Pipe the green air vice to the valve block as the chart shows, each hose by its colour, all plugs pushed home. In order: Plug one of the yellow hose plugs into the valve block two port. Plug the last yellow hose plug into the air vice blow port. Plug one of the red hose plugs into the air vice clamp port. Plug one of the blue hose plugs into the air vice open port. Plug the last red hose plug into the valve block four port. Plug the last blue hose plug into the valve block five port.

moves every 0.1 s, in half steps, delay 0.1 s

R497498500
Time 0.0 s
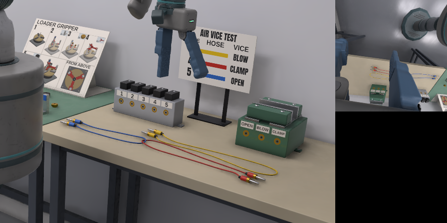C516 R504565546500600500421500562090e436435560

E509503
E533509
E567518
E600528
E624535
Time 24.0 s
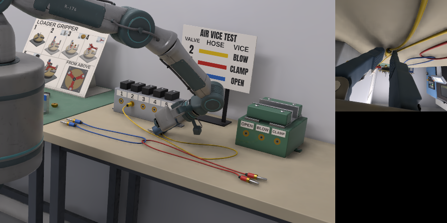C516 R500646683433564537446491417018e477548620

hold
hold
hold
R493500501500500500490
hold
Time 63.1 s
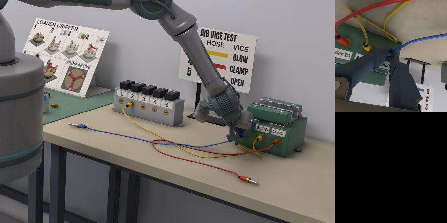C516 R573635668538559571412500547012e488526601

hold
hold
R491502496
R480510488
R477512487
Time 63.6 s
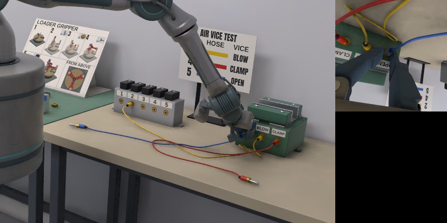C516 R572636668537559572411500546020e488526601

R485506492
hold
hold
R497498499500500500480
hold
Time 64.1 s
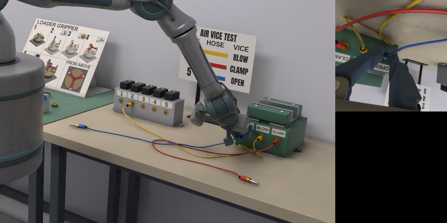C516 R570638667537559572411500546020e488526601

R497496499
hold
R491498505
R494496514
R501494527
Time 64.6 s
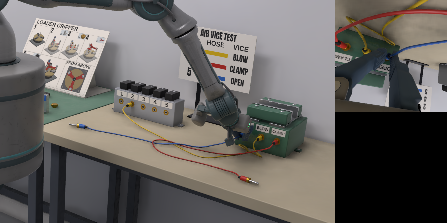C516 R571637666538559572411500546012e488526601

R507492539
R513490548
R513492548
R505494534501498497500
R495496516
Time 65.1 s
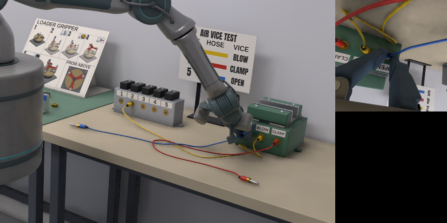C516 R574637670537560571412499547012e488529603

R489498506
hold
R488498507
hold
hold
R489492508
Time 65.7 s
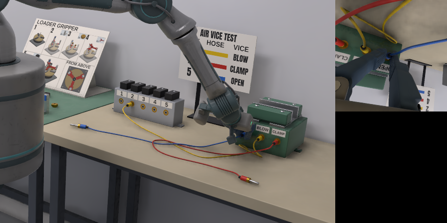C516 R574637670539559571412500547012e488528603

R490486510
hold
hold
hold
R490488510502496499510
R490488507502496499507
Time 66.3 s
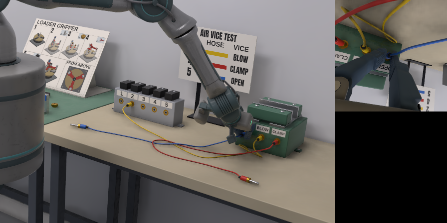C516 R573637670538560571412500547012e488527603

hold
R492490506502498499500
hold
R490500498
R487504493
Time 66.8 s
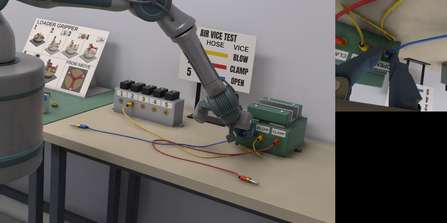C516 R572636670538559572411500546021e488527603

R489506492
hold
hold
hold
R495498498500500500480
hold
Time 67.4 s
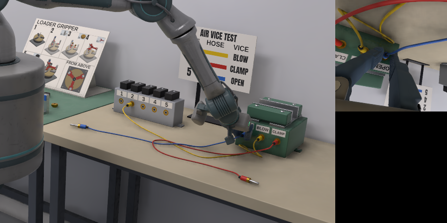C516 R571637669538559572411500546020e488527602

hold
hold
R488498502
hold
R490496507
R494494514
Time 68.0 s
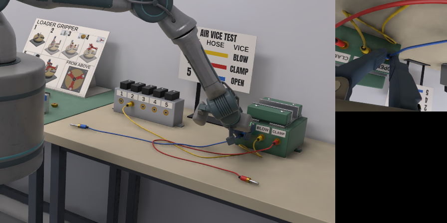C516 R573637669538559571412500547012e488527602

R496492522
R501492531
R503490535
R503490535
R498492526
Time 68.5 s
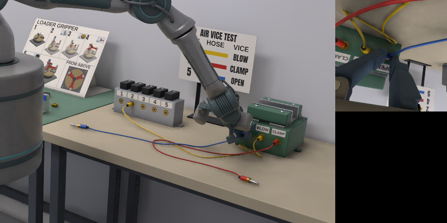C516 R573637669538560570412500548013e487528603

R493496513
R489498506
hold
hold
R488492511
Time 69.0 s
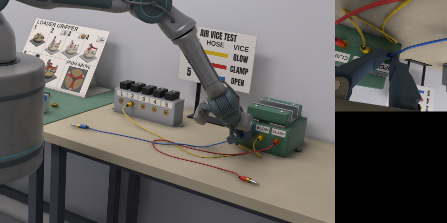C516 R573637670538559571412500547012e488528602

R490486510
hold
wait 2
R490486510502498499512
hold
hold
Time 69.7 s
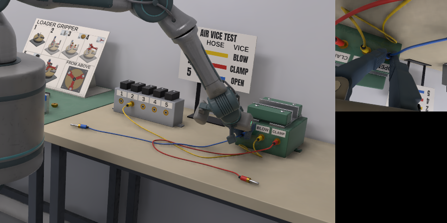C516 R573637670538559571412500547016e488526603

hold
R494486501
R488470495
R484456488500502500500
R484450479500510500500
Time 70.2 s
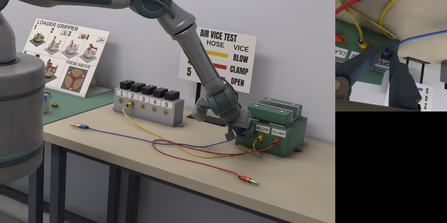C516 R571632670538559572412500547024e488520603

R487452475503520501500
R487458473503530501500
R487466468501536502500
R487472465501538502500
R487480461503540500500
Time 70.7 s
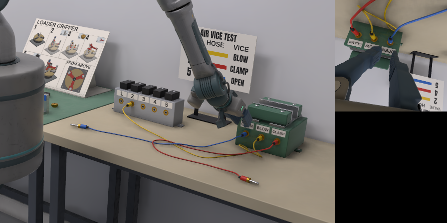C516 R569622663553558562425499566024e485504604

R489484458503540500500
R488486456501540498500
R488486455501540498500
R486490454501542498500
R487490455503542499500
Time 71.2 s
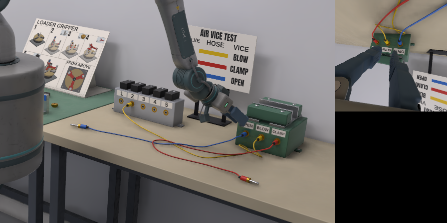C516 R566619651572557540453497588024e481496609

R486492455503542499500
R486492453503540499500
R486490455500540498500
R487490455500542498500
R484490456502542498500
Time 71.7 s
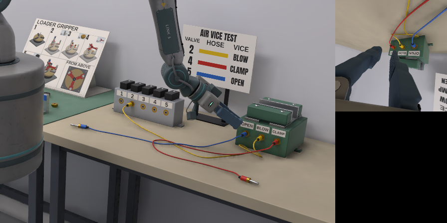C516 R563617639582556513487495599024e477493614

R485492454502542498500
R485492453502540498500
R485492454501542496500
R483490455501542496500
R484490457501542497500
